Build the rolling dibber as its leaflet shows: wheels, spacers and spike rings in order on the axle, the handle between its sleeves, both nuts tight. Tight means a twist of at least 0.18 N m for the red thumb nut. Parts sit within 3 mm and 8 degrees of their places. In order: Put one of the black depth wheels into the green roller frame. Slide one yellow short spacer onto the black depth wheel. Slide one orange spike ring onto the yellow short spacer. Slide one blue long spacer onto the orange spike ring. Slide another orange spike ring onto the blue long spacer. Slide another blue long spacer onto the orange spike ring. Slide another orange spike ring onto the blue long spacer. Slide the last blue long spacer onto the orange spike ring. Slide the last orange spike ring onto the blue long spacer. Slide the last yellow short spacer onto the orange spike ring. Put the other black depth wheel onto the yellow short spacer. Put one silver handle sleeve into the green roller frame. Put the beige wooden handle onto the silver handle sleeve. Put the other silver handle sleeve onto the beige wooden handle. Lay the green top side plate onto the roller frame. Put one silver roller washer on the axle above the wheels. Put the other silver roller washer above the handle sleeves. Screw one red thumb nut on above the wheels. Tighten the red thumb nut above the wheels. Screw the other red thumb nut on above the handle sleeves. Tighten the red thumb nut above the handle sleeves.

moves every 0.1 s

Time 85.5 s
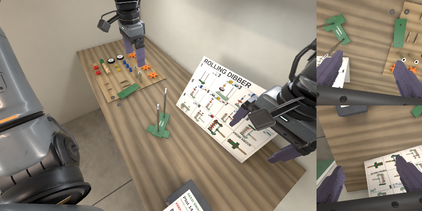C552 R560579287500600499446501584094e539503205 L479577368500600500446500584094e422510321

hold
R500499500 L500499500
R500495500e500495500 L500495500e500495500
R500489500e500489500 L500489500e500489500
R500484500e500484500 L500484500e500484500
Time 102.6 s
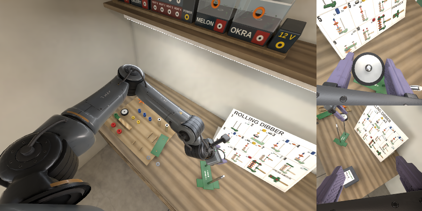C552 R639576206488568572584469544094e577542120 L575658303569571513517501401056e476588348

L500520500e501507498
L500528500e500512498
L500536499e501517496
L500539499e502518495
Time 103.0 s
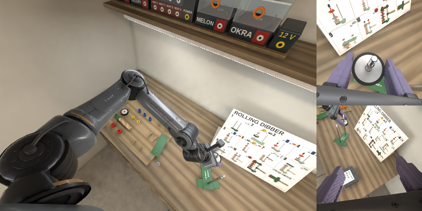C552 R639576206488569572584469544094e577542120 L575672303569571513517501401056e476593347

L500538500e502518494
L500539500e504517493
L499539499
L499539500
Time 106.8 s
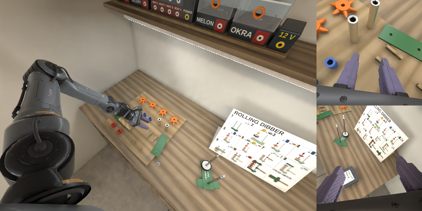C552 R639576206488568572584469544094e577542120 L483694362570571492487501401038e403580343

L462502533500504500500
L463505530500504500500
L473513522500503500500
L486519512
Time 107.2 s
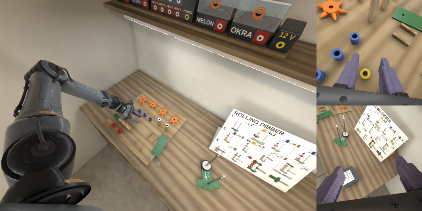C552 R639576206488568572584469544094e577542120 L469698373570571488482500402038e403581343

L496514503
L499505501500500500500
L499501501
hold
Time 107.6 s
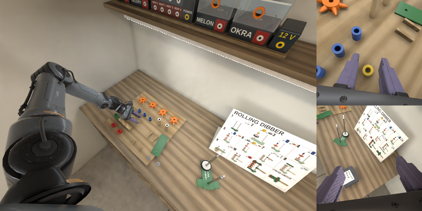C552 R639576206488568572584469544094e577542120 L469701374570571488482500402038e406584344

hold
hold
hold
L501500499
hold
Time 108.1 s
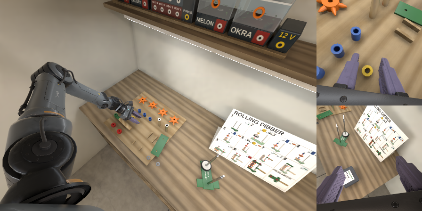C552 R639576206488568572584469544094e577542120 L469701373570571488482500402038e406584344

hold
hold
L500506500
L500512500
L501513499
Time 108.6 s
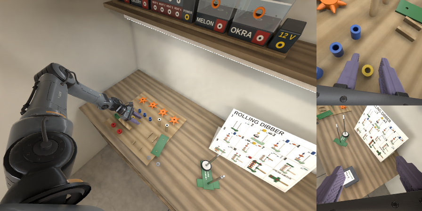C552 R639576206488568572584469544094e577542120 L469703373570571488482500402038e408586345

L500511500
L500506500
hold
hold
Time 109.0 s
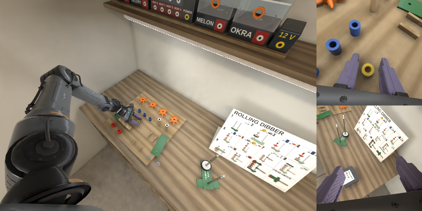C552 R639576206488568572584469544094e577542120 L469706373570571488482500402038e410588346

L500500501500500500471
hold
L500500500
hold
hold
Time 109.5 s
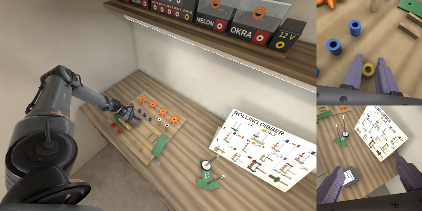C552 R639576206488568572584469544094e577542120 L469706373570571488482500402020e410588346

hold
hold
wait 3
L499500501
hold
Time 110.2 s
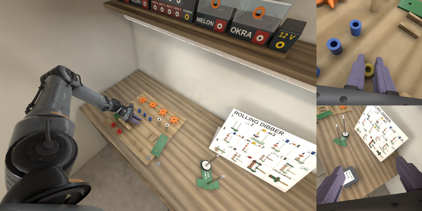C552 R639576206488568572584469544094e577542120 L469706374570571488482500402020e410588346

hold
hold
L502486498
L506471495
L514465489
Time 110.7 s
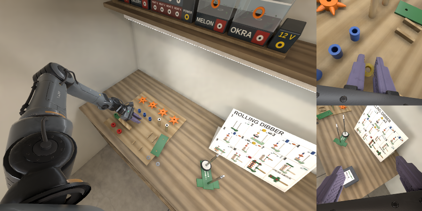C552 R639576206488568572584469544094e577542120 L470700373570571488482501402020e405583344

L524467482
L533472477
L537477475
L539480473
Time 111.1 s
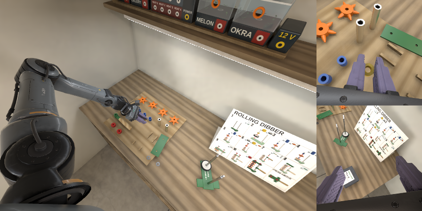C552 R639576206488568572584469544094e577542120 L483687363570571488482501402020e399577341

L540480472
L540480472
L539480472
L540480472
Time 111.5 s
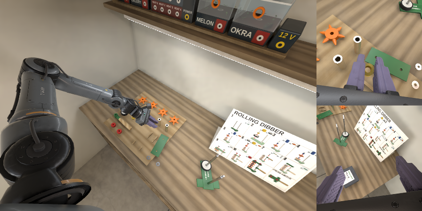C552 R639576206488568572584469544094e577542120 L501678351570571488482500402020e401577342

L540480473
L539480472
L538480471
L538480472
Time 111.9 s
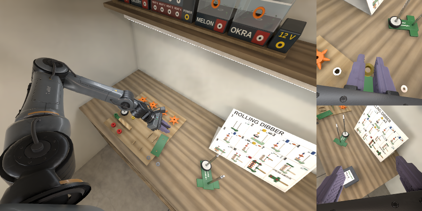C552 R639576206488569572584469544094e577542120 L519670339570571488482500402020e407580346

L539480473
L540480473
L540480472e537502512
L540480472e540501511
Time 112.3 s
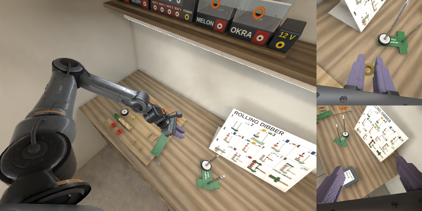C552 R639576206488569572584469544094e577542121 L537661327570571487482500402020e421582351

L539480472
L538481471
L538481471
L539483472
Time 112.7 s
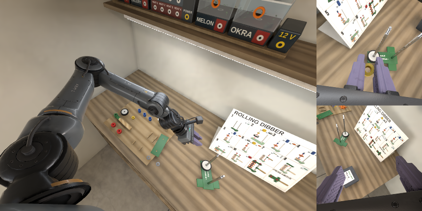C552 R639576206488569572584469544094e577542121 L554652315570571487482500402020e440583354

L538486474
L530494479
L519500486e526499497
L510502493
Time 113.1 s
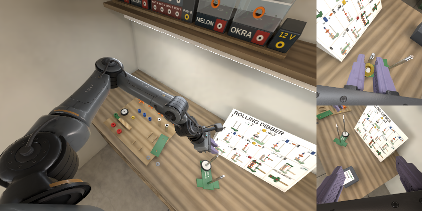C552 R639576206488569572584469544094e577542121 L567649306569571487482500402020e457583354

L505500498
hold
L500500500
hold
hold
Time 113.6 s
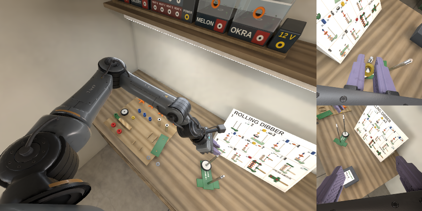C552 R639576206488568572584469544094e577542120 L569649305570571488482500402020e459583353

L507501496
L514501493
L515501493
L511502495
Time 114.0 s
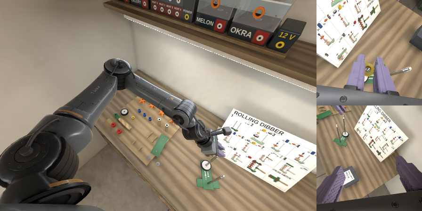C552 R639576206488569572584469544094e577542120 L574650303570571488482500402020e464584352

L507503497
L504502498
L502503499
L500504500
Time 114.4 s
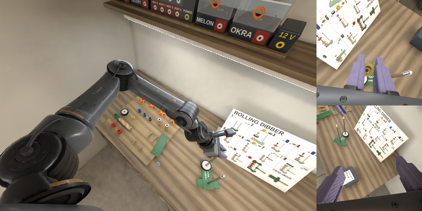C552 R639576206488568572584469544094e577542120 L576651302570571487482500402020e466585352

L500504500
L500505500
L500507500
L500509500
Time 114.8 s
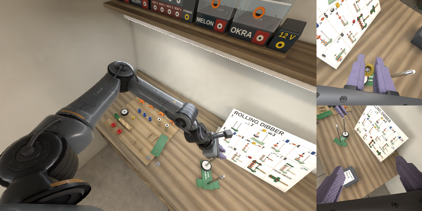C552 R639576206488568572584469544094e577542120 L576654302570571488482500402020e466586351

L500512500
L500514501
L500515500
L500518499
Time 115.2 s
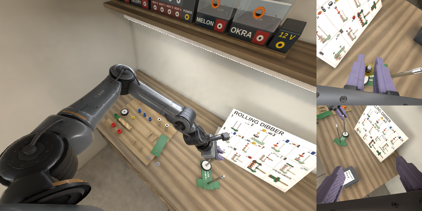C552 R639576206488568572584469544094e577542120 L576660302570571488482501402020e467589351

L500525500
L499533500
L499537499e504516495
L499538499
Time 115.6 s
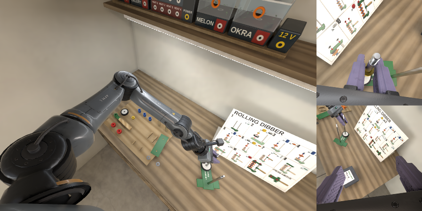C552 R639576206488569572584469544094e577542120 L576675302570571488482501402020e468596349

L499538499
L499539499
L499538499
L499536500
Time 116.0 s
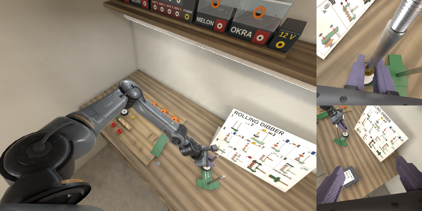C552 R639576206488569572584469544094e577542121 L575691302570571488482501402020e470604345

L500530500
L501524500
L501519500
L500514500500500500518
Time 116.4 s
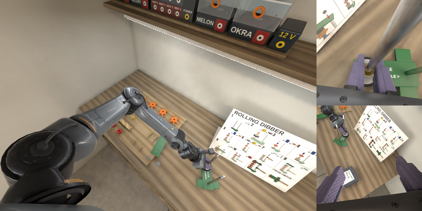C552 R639576206488569572584469544094e577542121 L576701302570571487482500402020e472610342

L500507500
hold
hold
hold
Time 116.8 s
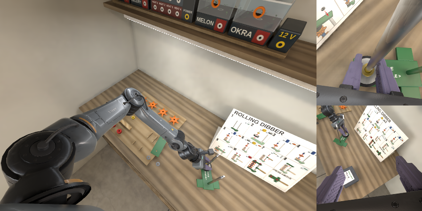C552 R639576206488568572584469544094e577542121 L576703302569571487482500402035e472611341

hold
hold
hold
L489491503
L477483507
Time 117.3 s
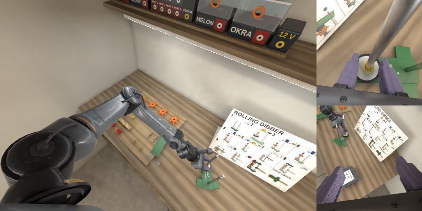C552 R639576205488569572584469544094e577542121 L572700303570571487482500402038e471610343

L471481512e474482516
L472482515500500500540
L475485526500500500540
L477488539500500500540
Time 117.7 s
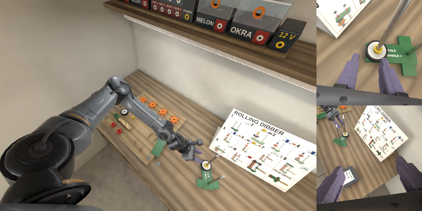C552 R639576205488568572584469544094e577542120 L560693312570571488482501402041e458603349

L480491547500500500540
L482492549500501500540
L484494549500501500531
L485495549
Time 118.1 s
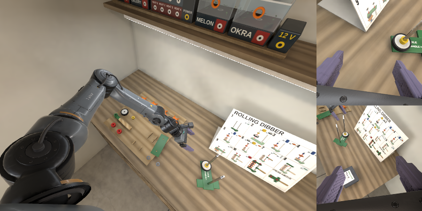C552 R639576206488568572584469544094e577542120 L552690334570571487482501402094e445596352

L485496548e485487503
L484496548
L484496549
L483497548
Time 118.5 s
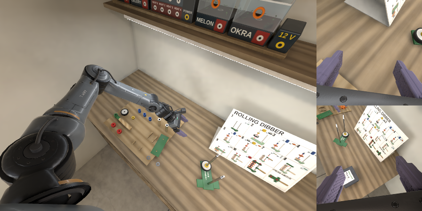C552 R639576206488568572584469544094e577542120 L545688352570571487481501402094e439592353

L482497548
L480498547
L475501546
L470505542
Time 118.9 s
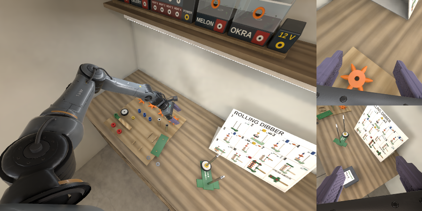C552 R639576206488568572584469544094e577542120 L536687373570571487481501402094e435590353

L466508538
L464510535
L464512532
L466515528
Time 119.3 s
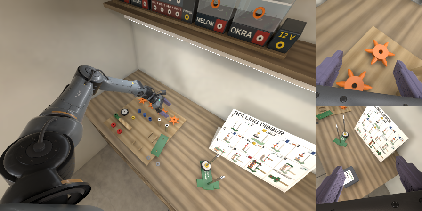C552 R639576206488568572584469544094e577542120 L518692390570571487481501402094e432592352

L476519520
L486521512
L494514505
hold
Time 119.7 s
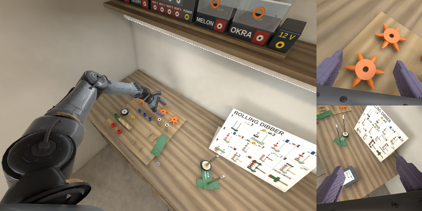C552 R639576206488569572584469544094e577542120 L512699395570571487481501402094e434597351

L500500501
hold
L500501500
L501508500
L501515500500499500500
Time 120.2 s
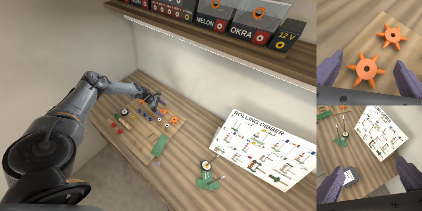C552 R639576206488568572584469544094e577542120 L512701395570571487481501402094e435599350

L502516500
L501513501500499500500
L501507501
hold
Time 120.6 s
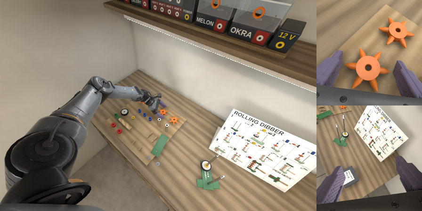C552 R639576206488569572584469544094e577542120 L513706395570571488483500402094e438603349

hold
L500500500500500500474
hold
hold
hold
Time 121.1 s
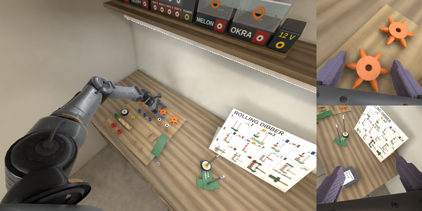C552 R639576206488568572584469544094e577542120 L513706395570571488483500402083e438603349

hold
hold
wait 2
L502484498
L504469493
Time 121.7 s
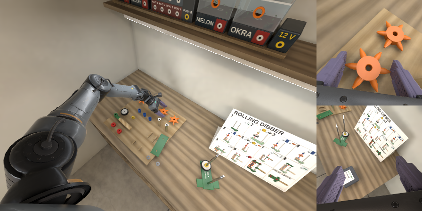C552 R639576205488569572584469544094e577542121 L513701394570571488483501401081e437601350

L509463486
L516466475500499500500
L523471466e485476502
L527475461499499500500
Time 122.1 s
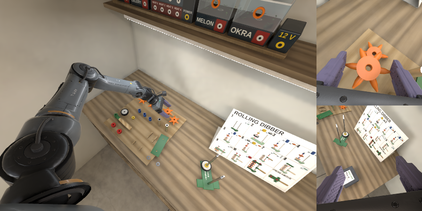C552 R639576206488568572584469544094e577542120 L520689385570571490484501401081e428589352

L528476460499498500500
L527475459500498500500
L527474459
L528474459500499500500
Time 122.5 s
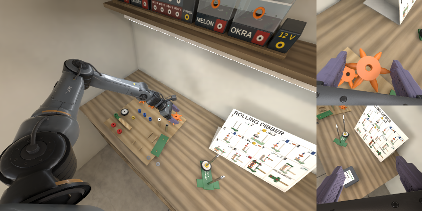C552 R639576206488568572584469544094e577542120 L534676364570571492487501401081e425585352

L526476459
L525477458499499500500
L526477458499498500500
L528476459e518495504
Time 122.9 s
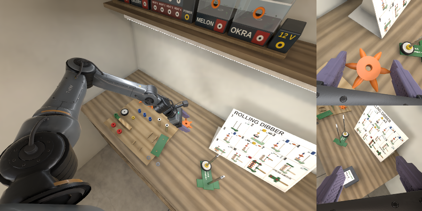C552 R639576206488569572584469544094e577542120 L546666346570571493490500401081e429584353

L528476459500499500500
L528475459500498500500
L527475458500498500500
L527475458500498500500
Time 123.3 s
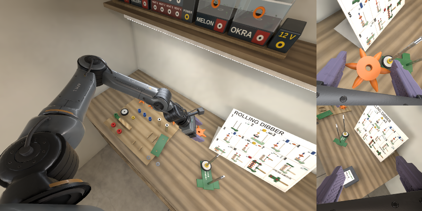C552 R639576206488569572584469544094e577542121 L558655328570571495492501400081e440582354

L527477459
L526481461500499500500
L521490469500499500500e535495497
L515499478e526497497
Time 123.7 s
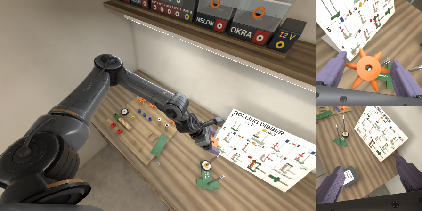C552 R639576206488569572584469544094e577542121 L569648313570571496494501400081e456581354

L508503489e513502498
L502502496
L500500499
hold
hold
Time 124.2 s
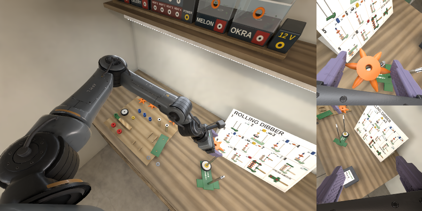C552 R639576206488568572584469544094e577542120 L570649311570571496494501400081e460581353

L504501493
L508501486
L509501484
L507501486
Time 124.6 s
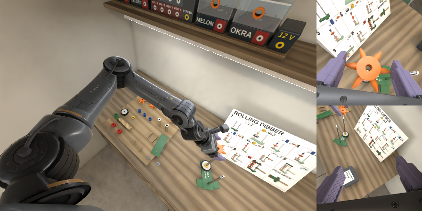C552 R639576206488569572584469544094e577542120 L573649307570571496494501400081e465582352

L505502489
L504501493
L503501496
L501501497
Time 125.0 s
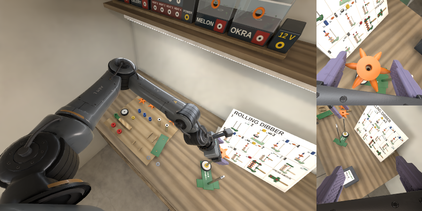C552 R639576206488568572584469544094e577542120 L575650303570571496494501400081e468583351

L500502498
L500503500
L500505501
L500506500
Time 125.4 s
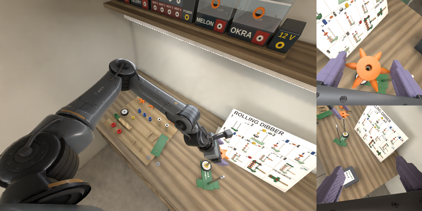C552 R639576206488568572584469544094e577542120 L575652302570571496494501400081e469584351

L500507500
L500509500
L499511500
L499512500
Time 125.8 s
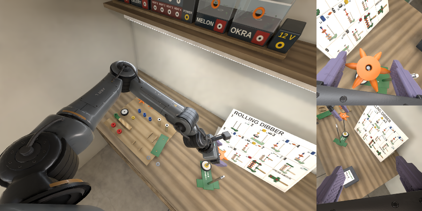C552 R639576206488568572584469544094e577542120 L575656302570571496494500400081e469586351

L500513500
L500516500
L499524500
L499532500e503514496
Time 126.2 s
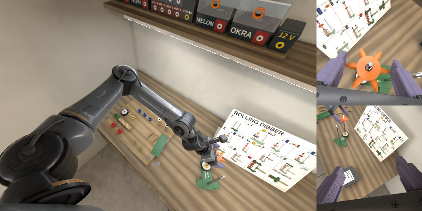C552 R639576206488568572584469544094e577542120 L575664302570571496494501400081e469590350

L500536500e505515495
L500535500
L500534500
L500536499
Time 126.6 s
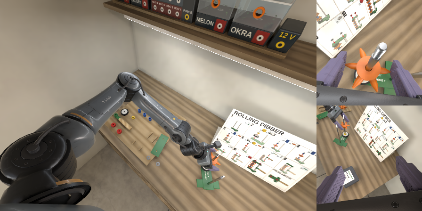C552 R639576206488569572584469544094e577542120 L575677302570571496494500400081e471597348

L500536500
L499535500
L499529500
L500522499
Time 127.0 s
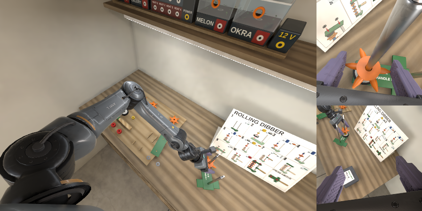C552 R639576206488569572584469544094e577542120 L575694302570571496494501400081e473605344

L500517500
L499514500500500500514
L499507500
hold
